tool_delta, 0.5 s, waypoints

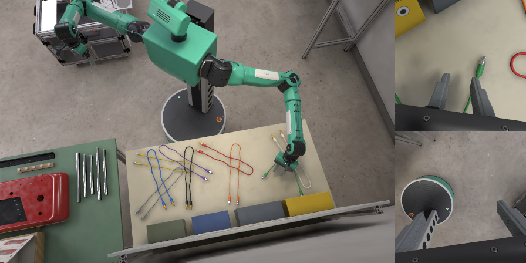R -643 1171 858, 0 100 0, -85 0 53, 110. L 412 1463 293, -24 89 -38, -84 1 55, 32. Base. Camera 1546, -3 94 35, 100 3 0

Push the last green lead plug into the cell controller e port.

R500500500500500500500 L492530526492500515500 B500500500
